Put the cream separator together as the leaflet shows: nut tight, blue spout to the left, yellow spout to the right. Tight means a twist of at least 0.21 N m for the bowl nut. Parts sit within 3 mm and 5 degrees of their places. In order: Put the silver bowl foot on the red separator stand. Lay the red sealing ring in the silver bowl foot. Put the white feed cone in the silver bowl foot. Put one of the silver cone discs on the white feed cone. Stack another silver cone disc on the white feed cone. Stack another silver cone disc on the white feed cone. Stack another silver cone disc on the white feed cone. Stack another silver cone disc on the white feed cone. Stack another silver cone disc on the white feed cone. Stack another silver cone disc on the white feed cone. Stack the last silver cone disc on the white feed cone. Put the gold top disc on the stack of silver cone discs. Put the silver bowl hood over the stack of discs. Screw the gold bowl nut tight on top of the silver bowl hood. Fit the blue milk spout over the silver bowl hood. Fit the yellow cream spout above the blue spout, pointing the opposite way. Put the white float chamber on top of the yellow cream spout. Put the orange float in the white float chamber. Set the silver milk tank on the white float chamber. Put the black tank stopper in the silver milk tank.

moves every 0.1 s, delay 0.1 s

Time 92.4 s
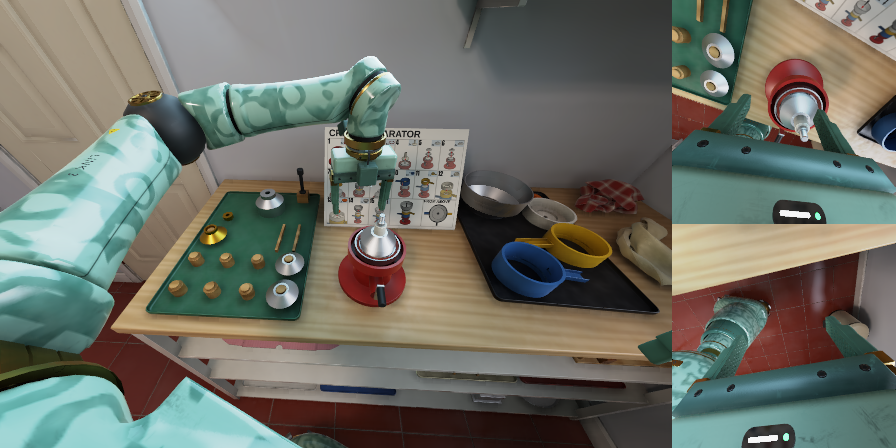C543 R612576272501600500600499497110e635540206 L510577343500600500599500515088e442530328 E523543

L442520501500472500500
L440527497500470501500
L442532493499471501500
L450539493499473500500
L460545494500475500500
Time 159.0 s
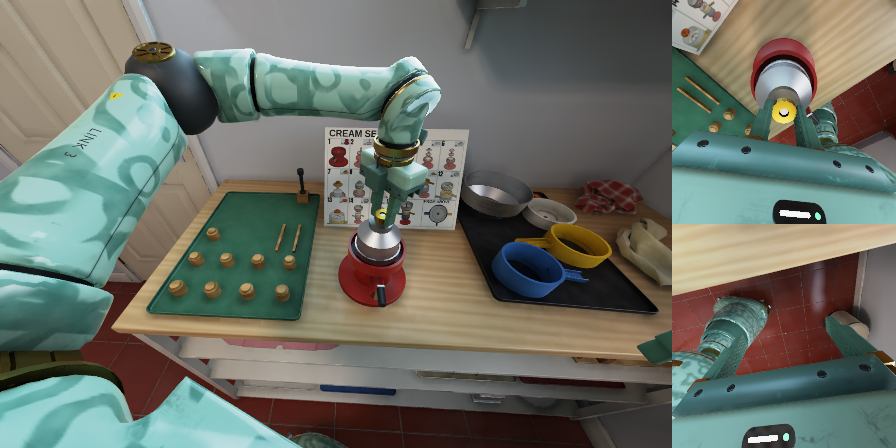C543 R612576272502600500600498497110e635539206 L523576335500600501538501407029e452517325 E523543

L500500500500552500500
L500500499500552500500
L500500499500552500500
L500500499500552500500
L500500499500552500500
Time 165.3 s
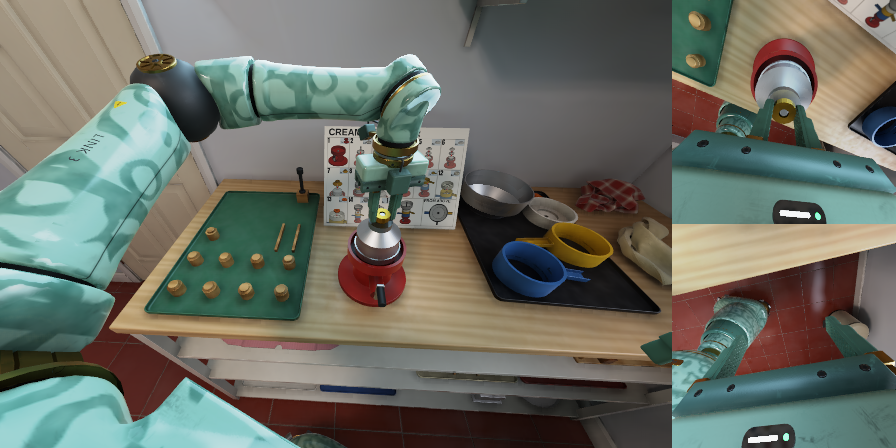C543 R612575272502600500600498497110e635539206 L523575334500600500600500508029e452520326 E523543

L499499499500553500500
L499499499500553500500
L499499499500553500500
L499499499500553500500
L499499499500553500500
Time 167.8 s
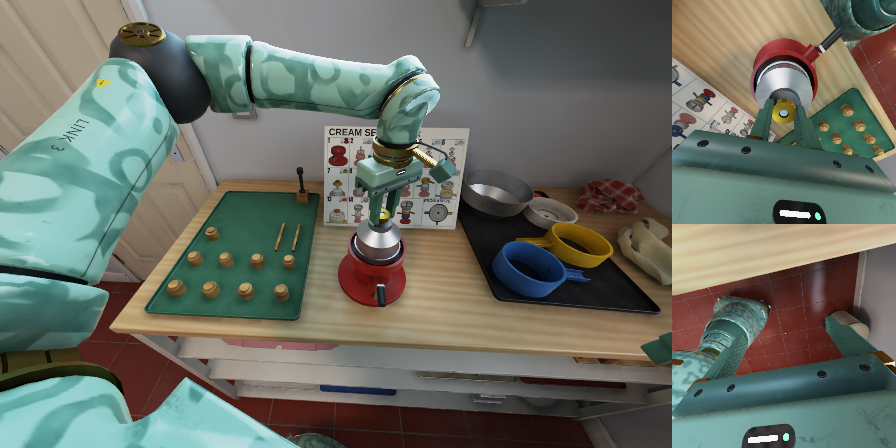C543 R612575272502600500600498497110e635539206 L524576335501600501410501457029e452514324 E523543

L499499499500509501500
L499499499500507501500
L499499500500506500500
L499499500500506500500
L499499499500507500500
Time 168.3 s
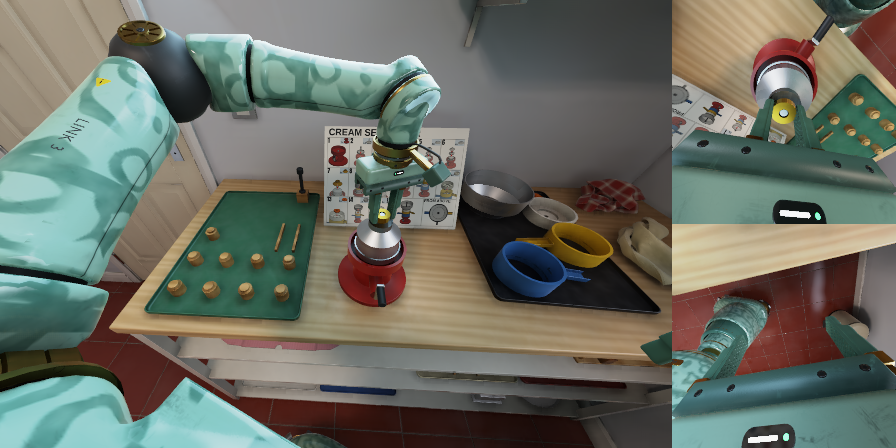C543 R612575272502600500600498497110e635539206 L524576335501600500405501470029e452513324 E523543

L499499499500507500500
L499499499500507500500
L499499500500507500500
L499499500500506500500
L499499500500506500500
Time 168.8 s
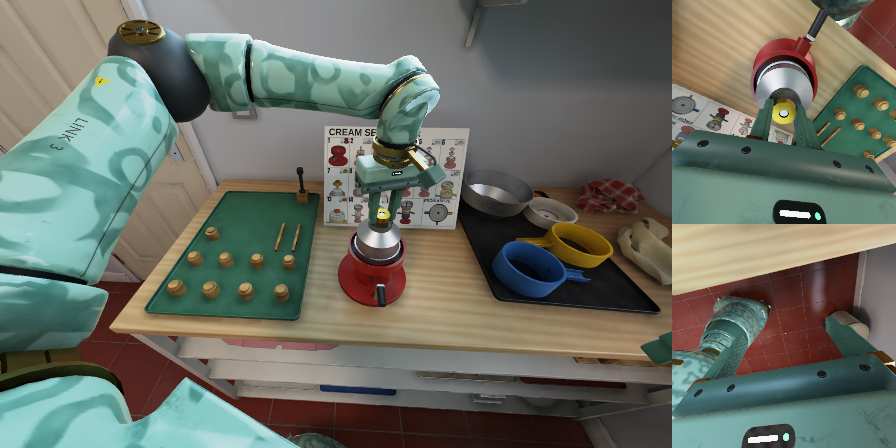C543 R612575272502600500600498497110e635539206 L524576335501600500402501480029e452513324 E523543

L499499499500507500500
L499499499500507501500
L499499499500507501500
L499499499500507500500
L499499499500498500500
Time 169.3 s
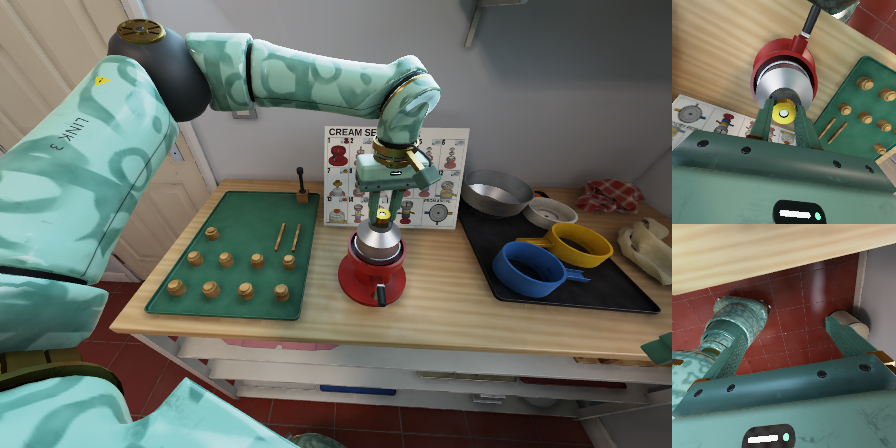C543 R612575272502600500600498497110e635539206 L524576335501600500400501490029e452513324 E523543

L500499499500496500500
hold
hold
hold
L499499499500497500500
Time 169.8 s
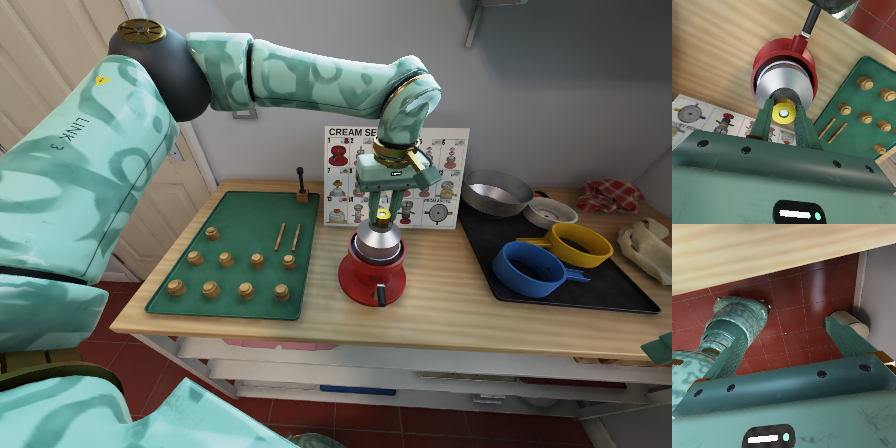C543 R612575272502600500600498497110e635539206 L524576335501600500401501489029e453513324 E523543

L499499499500495500515
L499499499500496500513
hold
L500500500
L500499500
L500493500
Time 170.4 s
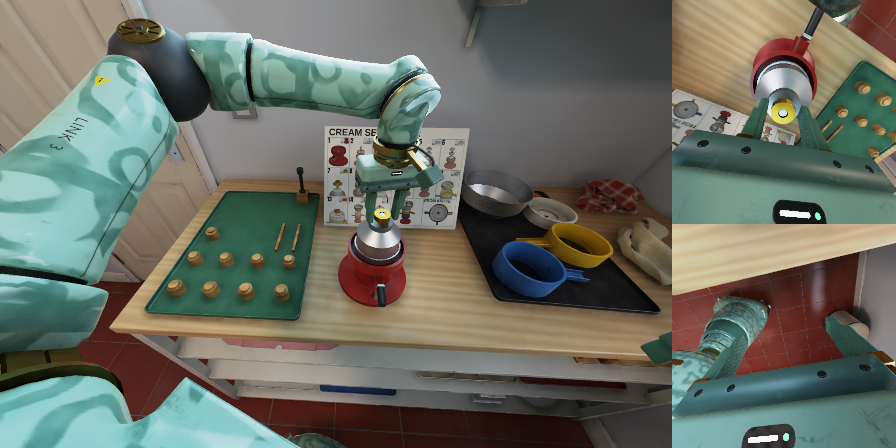C543 R612575272502600500600498497110e635539206 L524576335501600500401501484042e453513324 E523543

L499486500
L494484501
R499500501 L487485502500499500500
R498501508 L472488506500495500500
R497504517500499500500 L458490510500488500500
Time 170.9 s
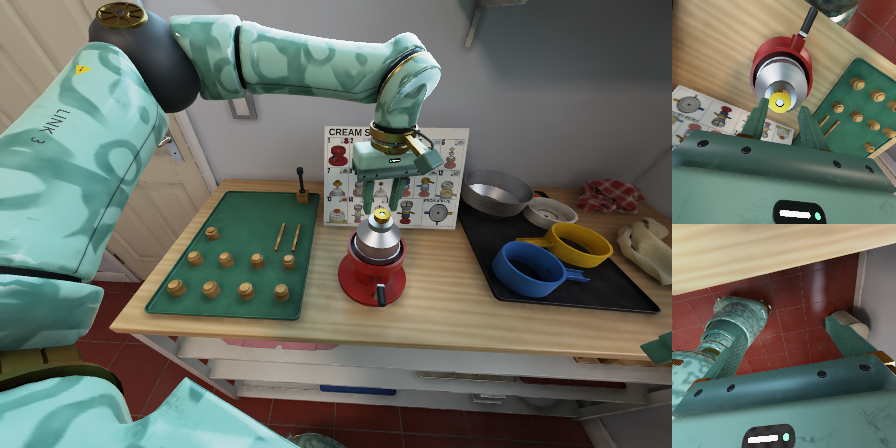C543 R612575272501600500600499497110e635539207 L522570336501600501401501483042e450510323 E523543

R495508534500494500500 L446491513499476500500
R494513550500488500460 L440492513499465500500
R494518561501483500460 L438497513500459500500
R495524565501479499460 L437502512500458501500
R496531563501478499463 L438510509499458501500
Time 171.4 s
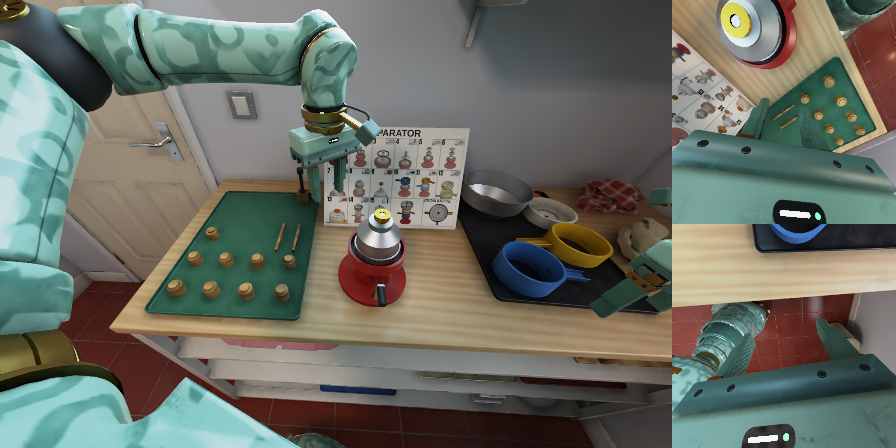C543 R610581293501600500599499513071e632541226 L493566342502600501421502439042e424510319 E523543

R498536559502479500500 L440518506499458501500
R499536552502484500500 L443525503500458501500
R500532544502490499500 L446531500500458501500
R500523529502495499500 L448536499500459501500
R500515515 L450539499500463500500
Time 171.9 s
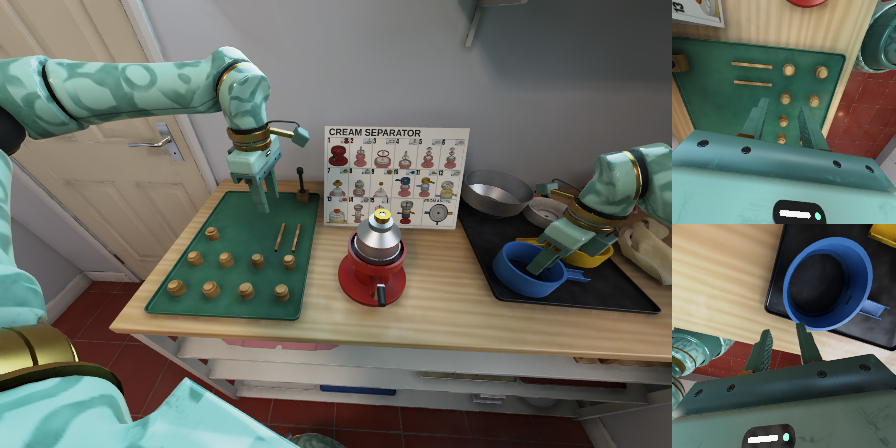C543 R609599323501600500590499544034e619546252 L461576345501600501487501401042e398521310 E523543

R501507505 L455539499500475500500
R501502501 L460535499500487501500
L471525499500495501500
L483515499
L492507500
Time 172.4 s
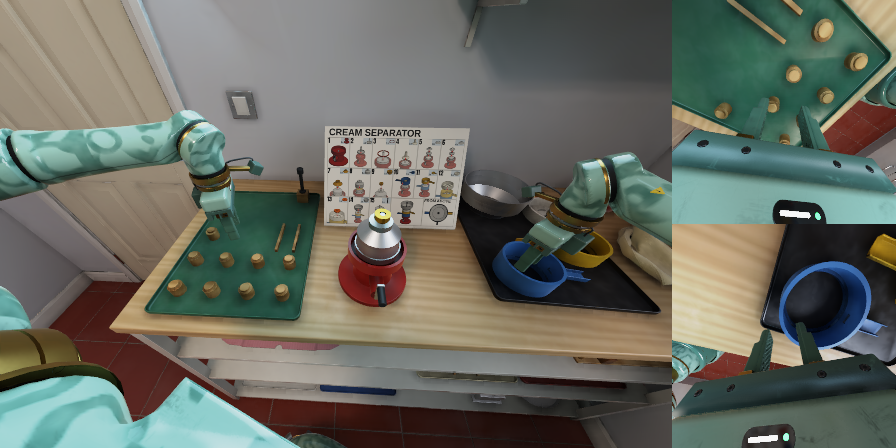C543 R609603327501600501589498545034e616549255 L438596345500600501528500404042e383535298 E523543

hold
hold
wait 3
L501499500
hold
hold
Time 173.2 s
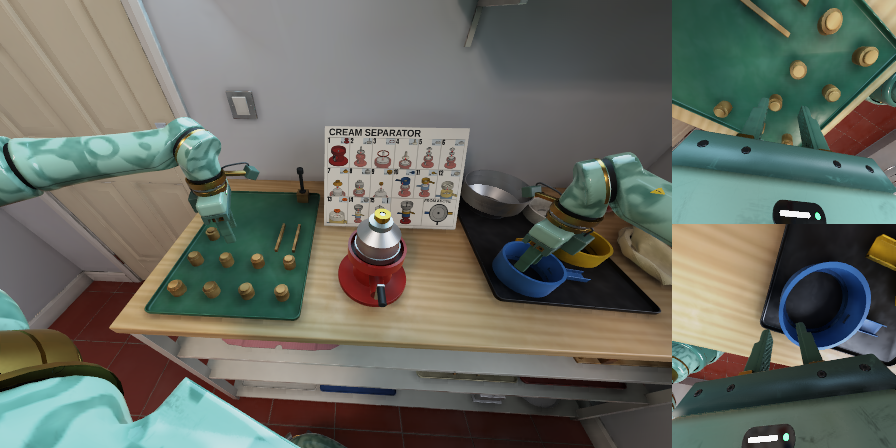C543 R609603327501600502589498545034e616549255 L437597345500600501527501404042e383535298 E523543

L500500499
hold
R500500499
R499504500
R498509500
R498514500
R498517500
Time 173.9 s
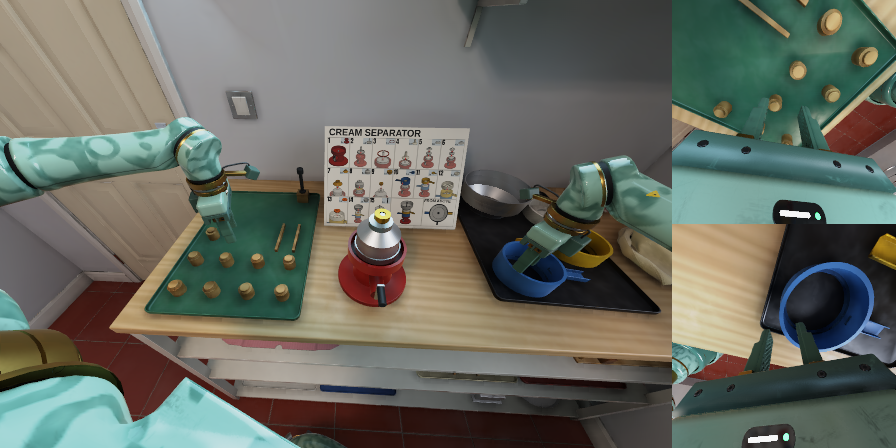C543 R609605327501600501589498545034e616550255 L437597345500600501527501404042e383535298 E523543

R499516500
R500511499
R500505499
hold
hold
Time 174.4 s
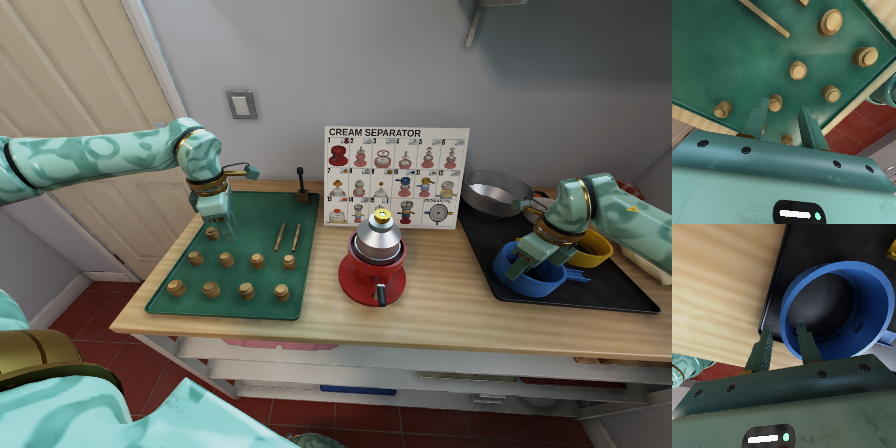C543 R608612327501600501589498545034e615554255 L437597345500600501527501404042e382535298 E523543

R500499500500500500466
hold
hold
hold
hold
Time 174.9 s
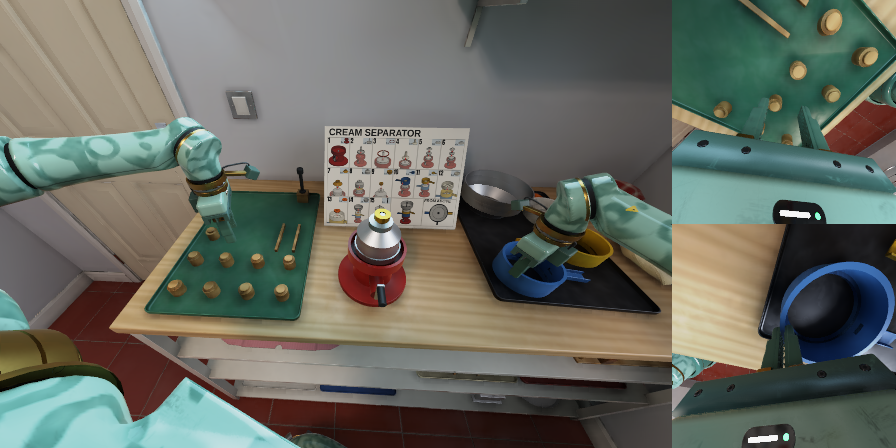C543 R608612327501600501589498545004e615553255 L437597345500600501527501404042e383535298 E523543

hold
R500492499
R500482500500501500500
R498467502500503500500
R497455505500508500500
R494451512500520499500
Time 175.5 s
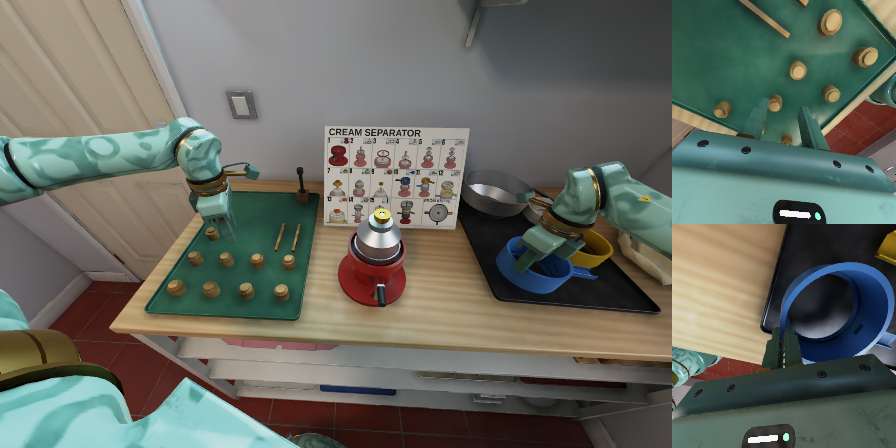C543 R608602328501600501591499542004e615546256 L437597345500600501527501404042e382535298 E523543

R491455518500533499500
R488463524500539499500e475484524
R487470526500540500500
R483474525501540500500
R479475522501540499500
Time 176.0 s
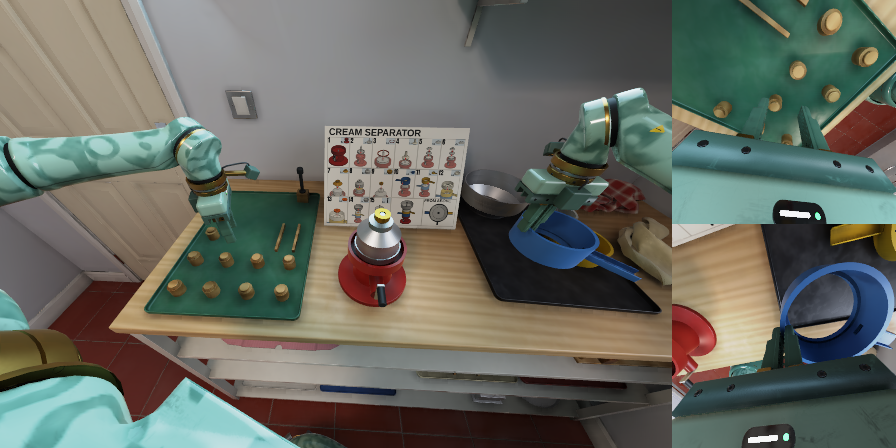C543 R603583337501600499599499485004e605538266 L437597345500600501527501404042e382535298 E523543

R475475517500540499500
R471475512500540499500
R470475508500540499500
R469475504500541499500e479483506
R468475501500541499500e483483503
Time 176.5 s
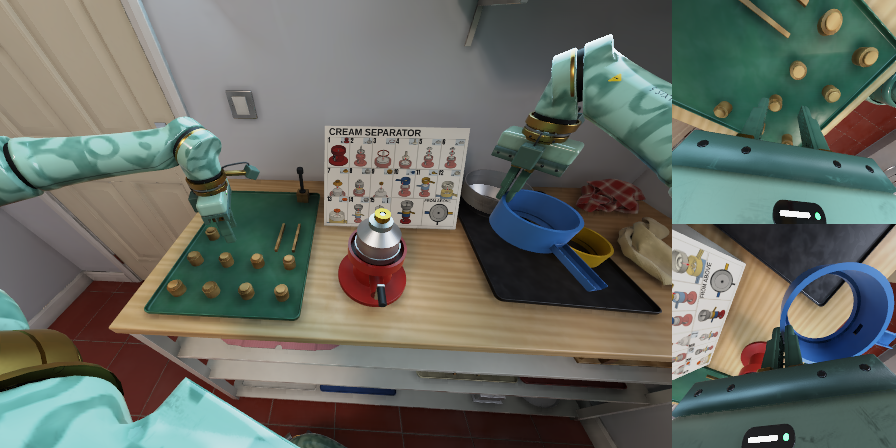C543 R588570345501600499561498420004e588530275 L437597345500600501527501404042e383535298 E523543

R467476499500540500500e484484504
R468477498500540500500e484486504
R467476498500541500500e482487503
R466477497500541500500e481485503
R466478495499541500500e479485502
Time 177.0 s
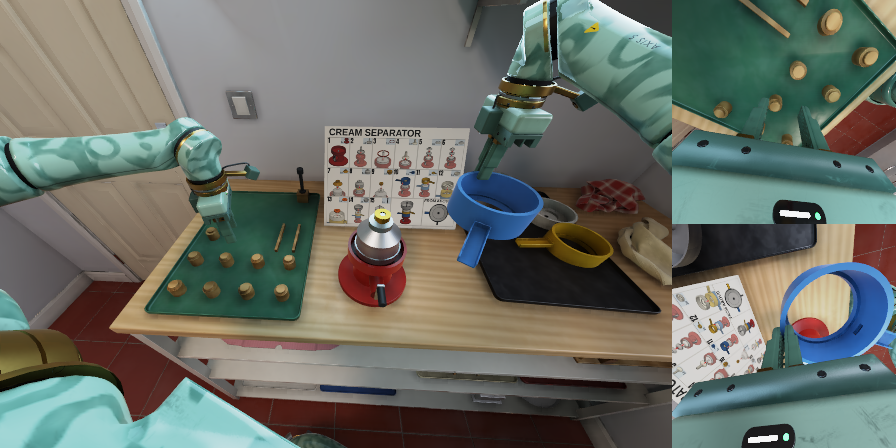C543 R568556345500600499480499402004e577520277 L437597345500600501527501404042e382535298 E523543

R466479495499541500500e477486500
R464481495500539500500e477486501
R462485494500535500500e479491501
R460489494500529501500
R466499495500518501500
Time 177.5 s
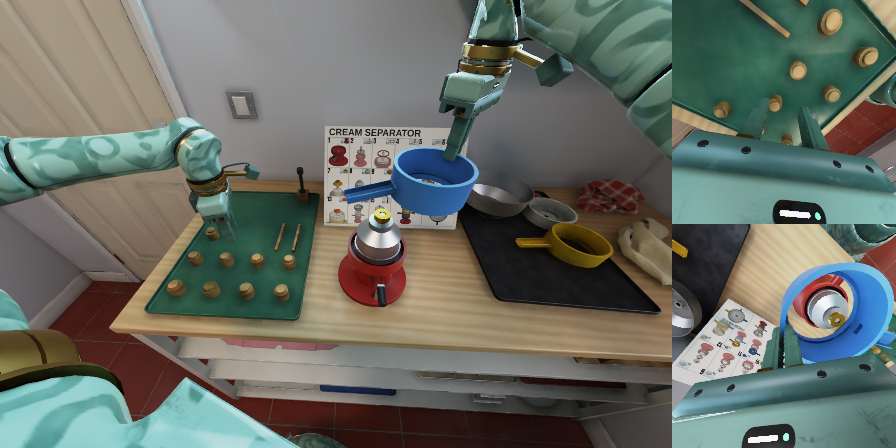C543 R550547344500600499423499436004e568515278 L437597345500600501527501404042e383535298 E523543

R474511495499508501500
R483523497
R490531499
R496532499500500500500e514520503
R499531498e514518502 Le500497500
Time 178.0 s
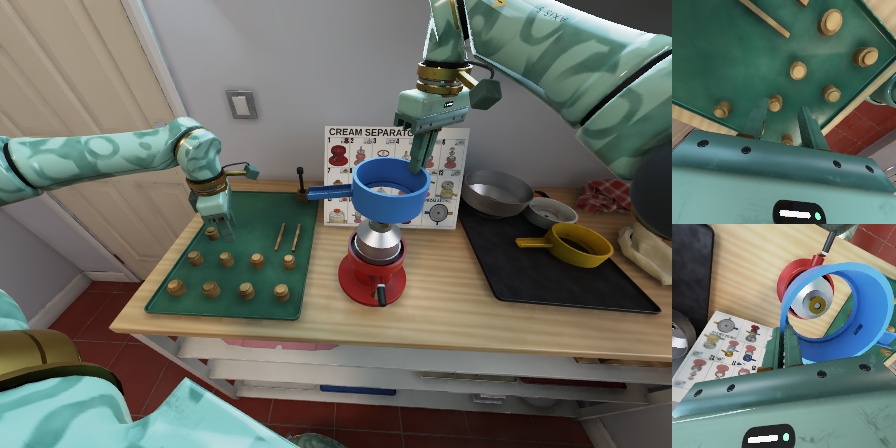C543 R537555342499600498413498450004e566521280 L437597345500600501527501404042e383535298 E523543

R500530498
R500529499
R500530500500500501500
R500528500
R500524499
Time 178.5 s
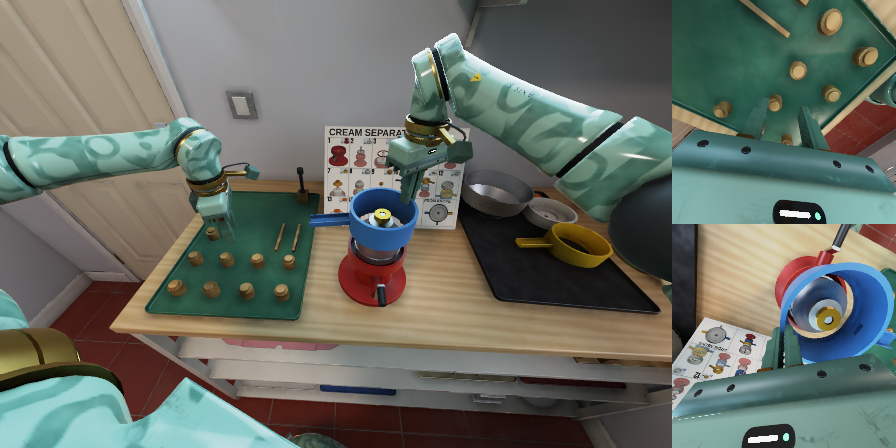C543 R536572342499600499413499450004e572532281 L437597345500600501527501404042e383535298 E523543

R500517498
R500509499
hold
hold
hold
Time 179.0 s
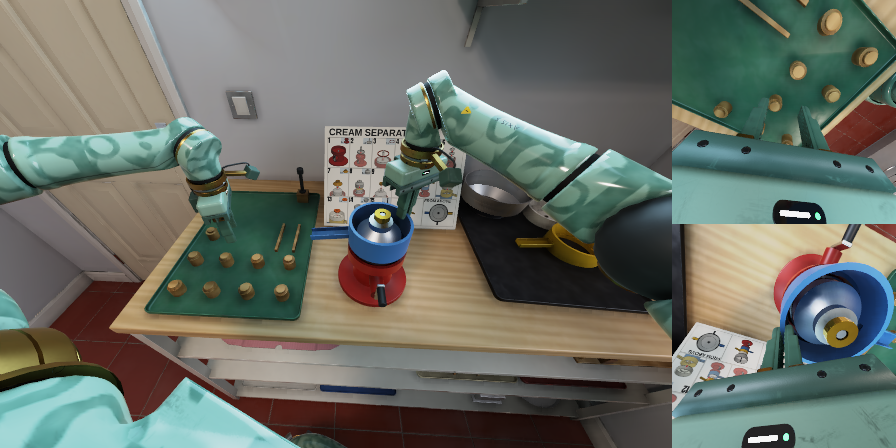C543 R536581342499600499413499450004e574537281 L437597345500600501527501404042e383535298 E523543

R499503499500498501500
R499507499500497501500
R499508500
R500506500
R500503499
hold
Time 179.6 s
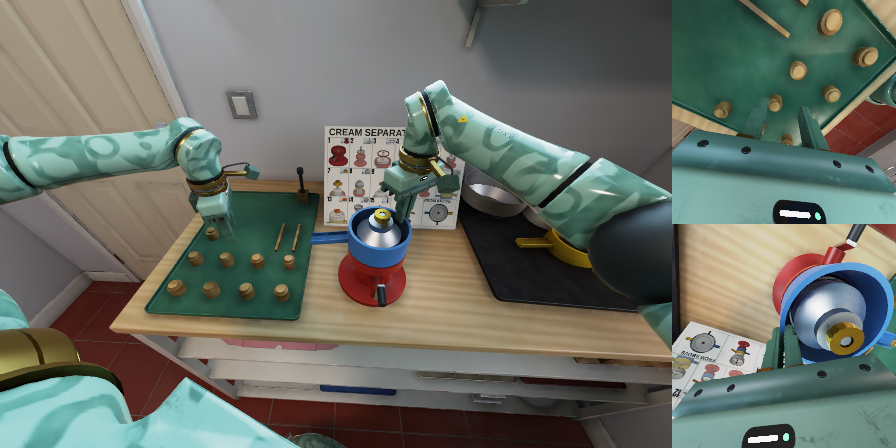C543 R536584343498600499415498448004e574539281 L437597345500600501527501404042e383535298 E523543

hold
R500499499500500500515
R500499499500500500509
hold
hold
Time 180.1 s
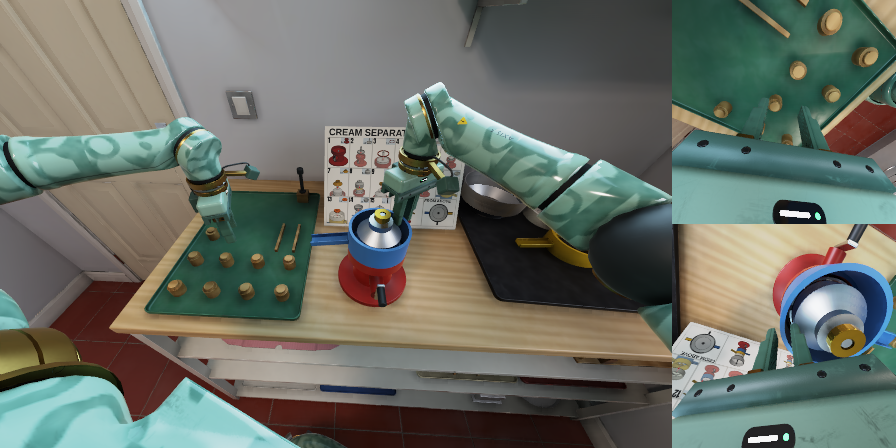C543 R536584342499600499415498448017e574539281 L437597345500600501527501404042e383535298 E523543

R500499500
R500493500
R500486499
R503484497
R508487494
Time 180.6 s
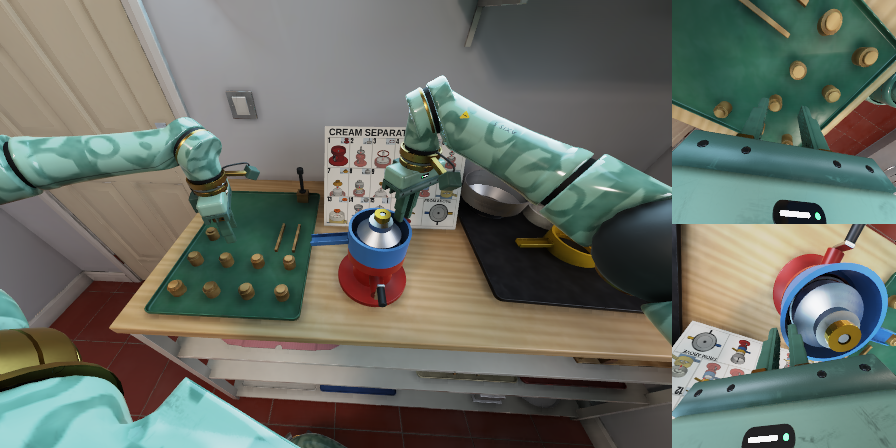C543 R536580342498600499415498448013e574536281 L437597345500600501527501404042e383535298 E523543

R519492487500499500500
R531496479500496500500
R544497470499487500500
R551497465499476500500
R550498465499466500500
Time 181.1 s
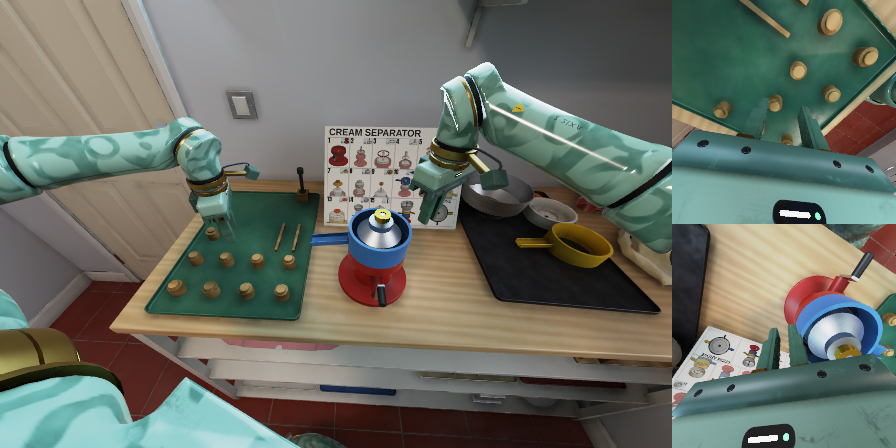C543 R552577332499600499423498437013e597535272 L437597345500600501527501404042e383535298 E523543

R545499467499461500500
R543500468499459499500
R542500467500458499500
R540502464499458500500
R539505463499458500500
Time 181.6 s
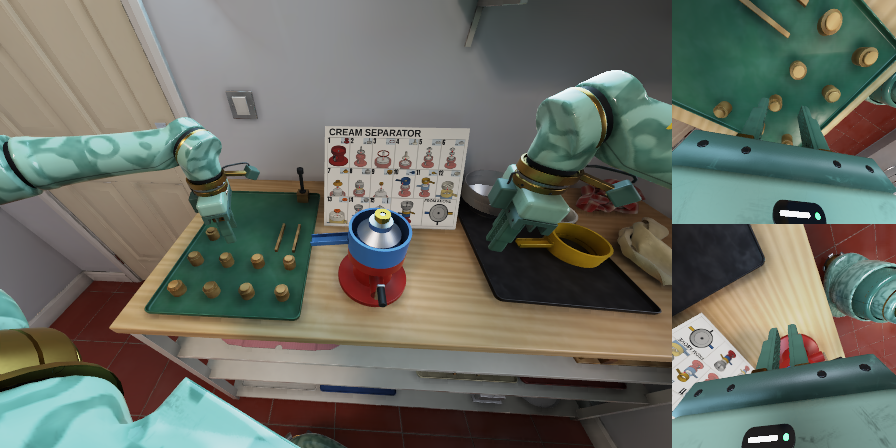C543 R574577315500600499477499403013e615533256 L437597345500600501527501404042e383535298 E523543

R536506462499458500500
R534507460499458500500
R532509459500458500500
R531511458500458500500
R529512457499459499500
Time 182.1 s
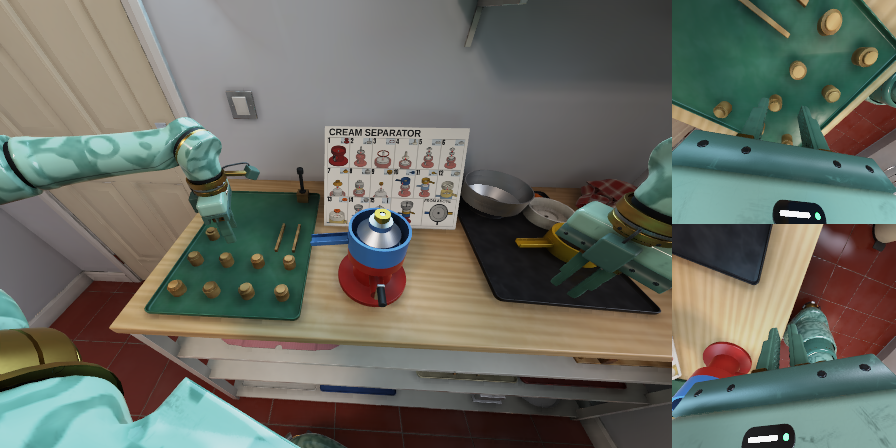C543 R595581295501600500553499415013e629532232 L437597345500600501527501404042e383535298 E523543

R527513457499459499500
R525515456499459500500
R523515455499459500500
R522515454500459500500
R521515454500458500500
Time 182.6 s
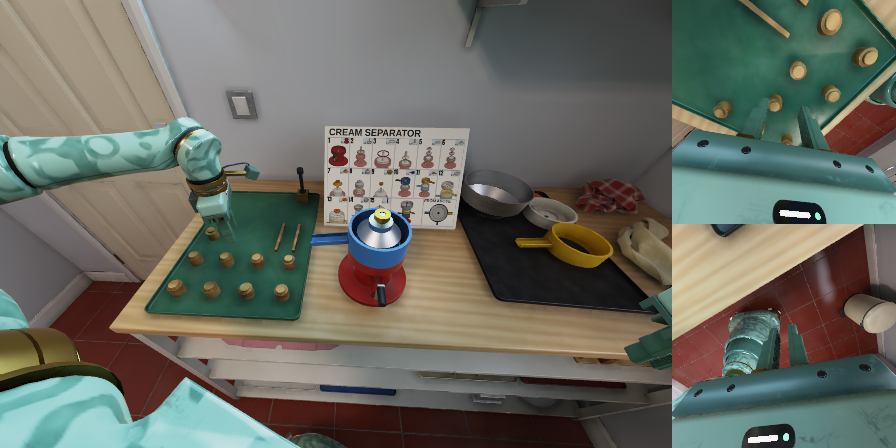C543 R610588272502600500597498477013e635535205 L437597345500600501527501404042e383535298 E523543

R520516454499459500500
R520518453499460500500
R522520449500466500500
R524521445500473499500
R522519447499485499500
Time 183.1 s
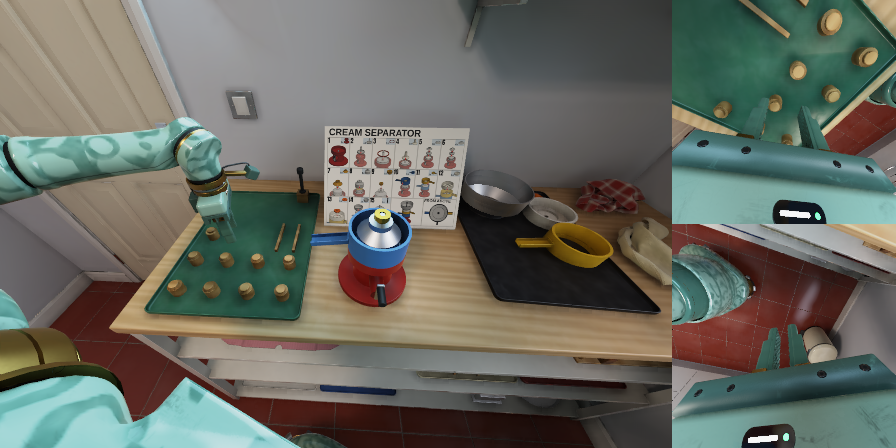C543 R622598247501600502588499548013e629543174 L437597345500600501527501404042e383535298 E523543

R519516453499495500500e473508459
R514512467499499500500
R510507480
R505503491
R501501497
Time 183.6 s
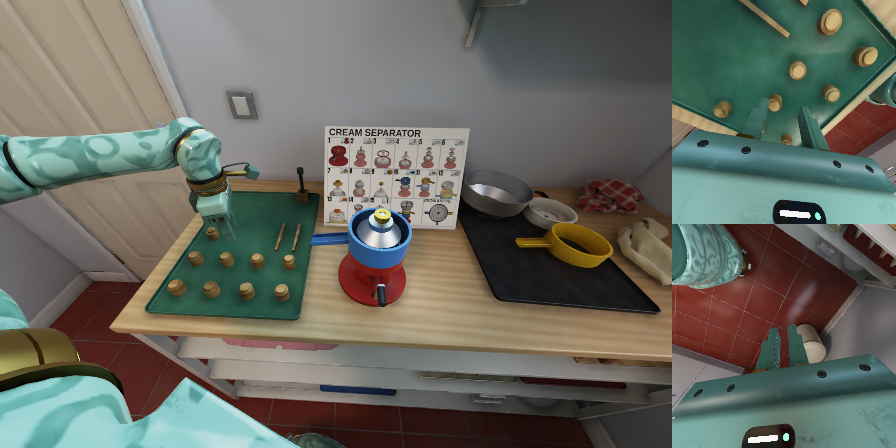C543 R631606226501600502580498560013e616546154 L437597345500600501527501404042e383535298 E523543

hold
hold
B500499501
B503493510
B509483526
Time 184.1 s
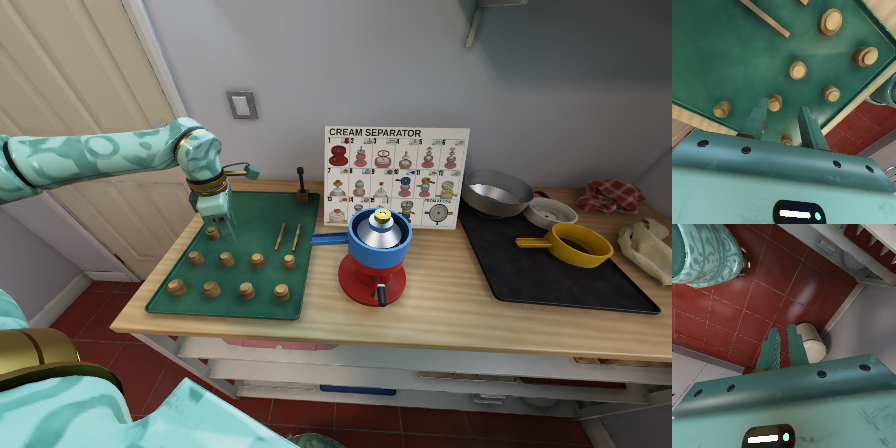C543 R631606225501600501580498560013e616546154 L437597345500600501527501404042e383535298 E523543

B515472543
B519463555
B522458562
B522459562
B519463555
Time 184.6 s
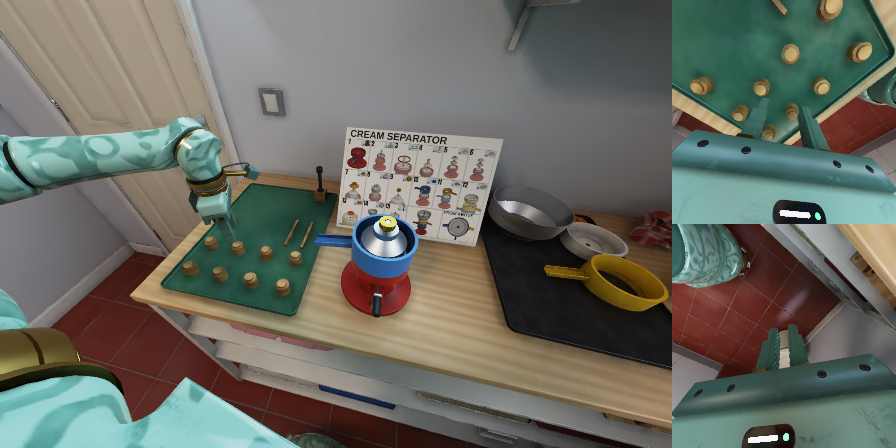C543 R631606225501600501580499560013e612546151 L437597345500600501527501404042e382535301 E523543

B515471544
B509482527
B504491513
B502488514
B503476527
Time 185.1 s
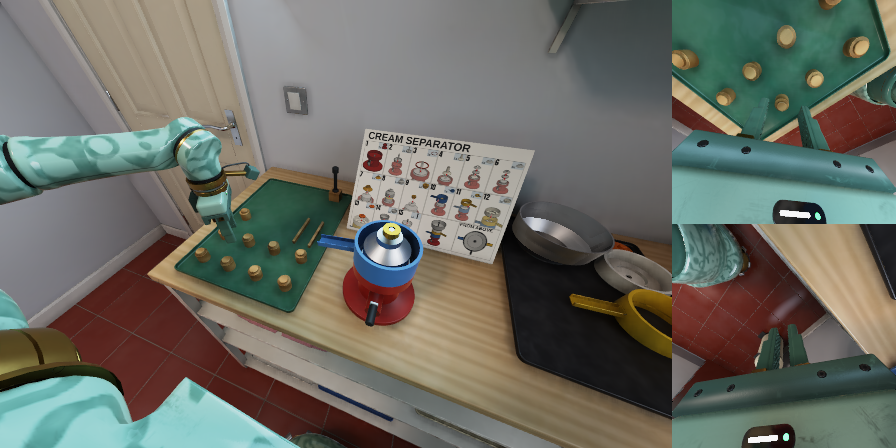C543 R631606225501600501580498560013e617546154 L437597345500600501527501404042e384535298 E523543

B505464541
B507456550
B508453554
B508454552
B506461545
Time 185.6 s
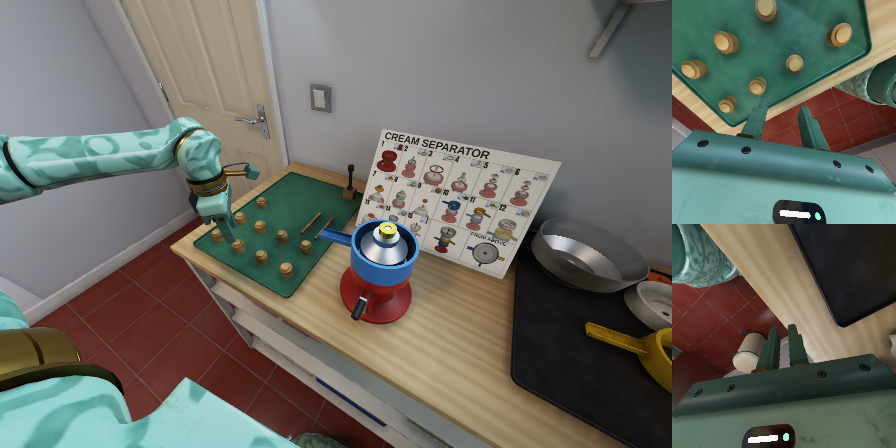C543 R631606225501600501580499560013e616546154 L437597345500600501527501404042e383535298 E523543

B504471533
B502484517
B500492510
B498488517
B496477531
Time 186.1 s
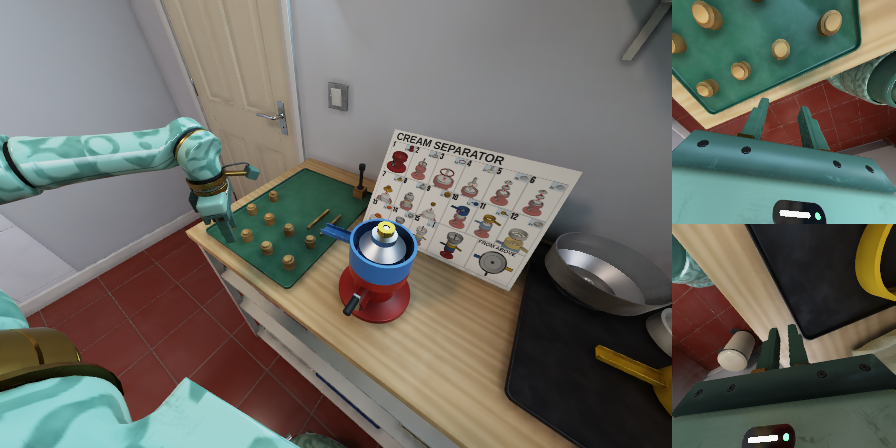C543 R631606225501600501580499560013e616546153 L437597345500600501527501404042e383535299 E523543

B495468543
B494462552
B494458557
B494458557
B494462552
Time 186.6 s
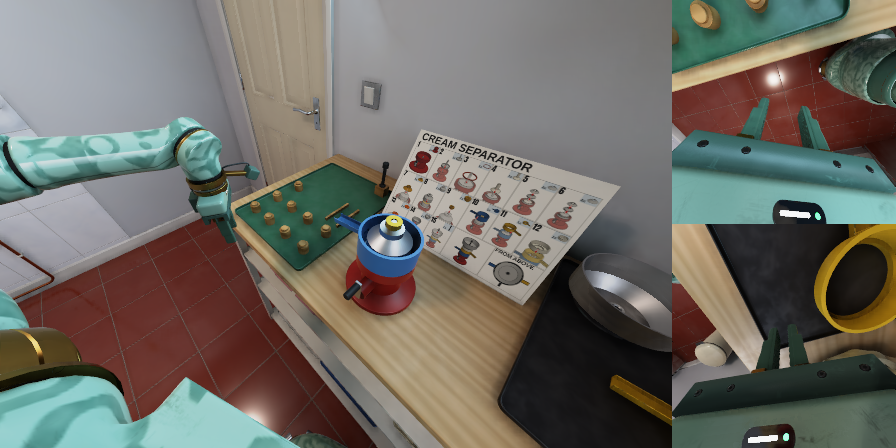C543 R631606225501600501580499560013e613546152 L437597345500600501527501404042e383535302 E523543

B495468544
B496476532
B498487517
hold
hold
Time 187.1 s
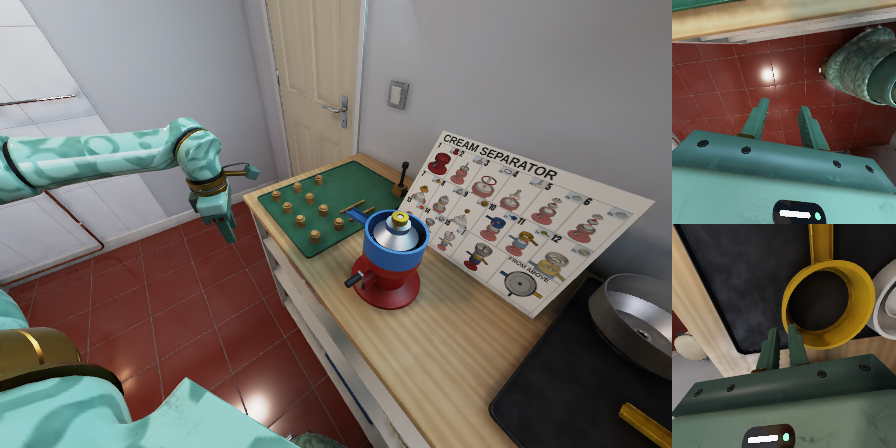C543 R631606225501600501580499560013e615546154 L437597345500600501527501404042e382535298 E523543

hold
hold
hold
hold
hold
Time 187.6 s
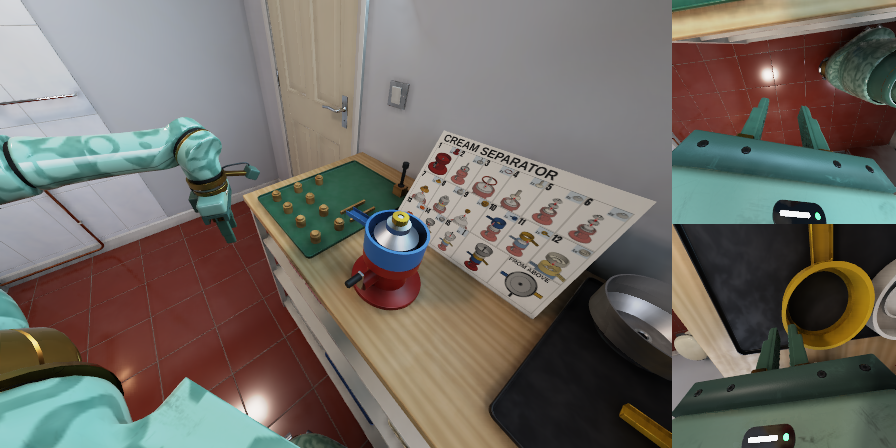C543 R631606225501600501580499560013e616546154 L437597345500600501527501404042e382535298 E523543

E491500
E467497
E434494
E401490
E376488
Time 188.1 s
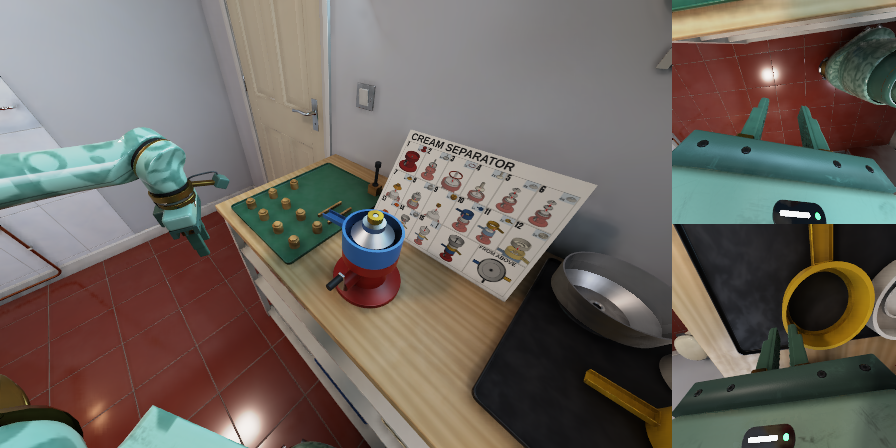C542 R630607247501600501569499572013e627546174 L419597332500600501543501410042e373535277 E513542

E365487
E368487
E387489
E418492
hold
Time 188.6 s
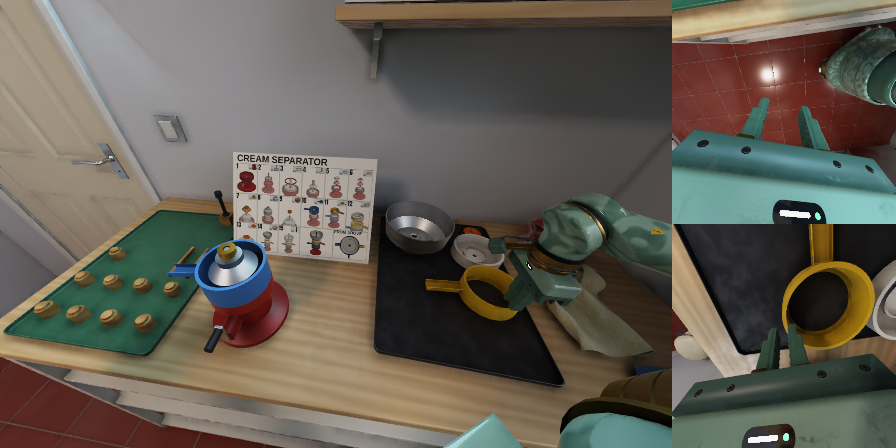C538 R590608322500600501509499600013e633547264 L372599258499600501590501456042e370536186 E475538

hold
hold
hold
hold
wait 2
R497497504500499500500
